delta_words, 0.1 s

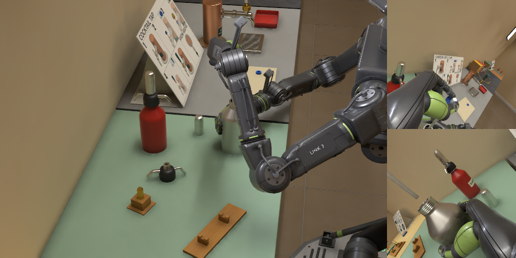R 102 1137 1625, -19 14 -97, -98 0 20, 67, tips 15 6 124, 21 87 125, 4 88 125, -12 89 122, -27 93 108. L 99 861 1631, 51 39 77, 83 1 -55, 1, tips 15 -35 124, 16 -57 125, 7 -45 63, -10 -43 56, -22 -42 51. Base. Camera 1226, -1 57 82, 100 2 0

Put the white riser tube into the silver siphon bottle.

R right 0 tipaway 0 close 15t501547490i499477498m500486497r500492500l500494502 L right 2 down 12 away 2 tipnear 1 close 1t502484494i503516493m500500500r500500500l501501501 B500500500
